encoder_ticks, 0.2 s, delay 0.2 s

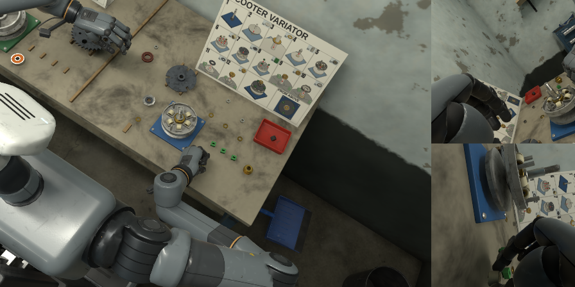R joints 35 74 -94 135 -27 -76 69, 422 -197 30, 41 -47 -78, 85 50 15, 5, tips 16 31 123, 25 60 125, 6 45 64, -14 43 56. L joints 24 82 -26 111 145 -45 -70, 519 190 186, 16 -51 -84, -25 81 -54, 31, tips 17 -23 123, 26 -70 124, 6 -71 125, -15 -71 121. Torso joints 662. Base. Camera 23 -277 1106, 41 7 -91, 52 -84 17
2450,2885,977,3587,1741,1182,2829,5,16,31,123,25,60,125,6,45,64,-14,43,56,2316,2986,1756,3309,3702,1531,1250,31,17,-23,123,26,-70,124,6,-71,125,-15,-71,121,662,0,0,2048

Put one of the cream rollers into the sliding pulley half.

2460,2976,1022,3624,1857,1338,2876,0,18,38,121,24,53,122,6,45,64,-13,43,56,2316,2987,1756,3310,3702,1531,1251,31,17,-23,124,26,-70,124,6,-70,125,-15,-71,121,662,0,0,2048
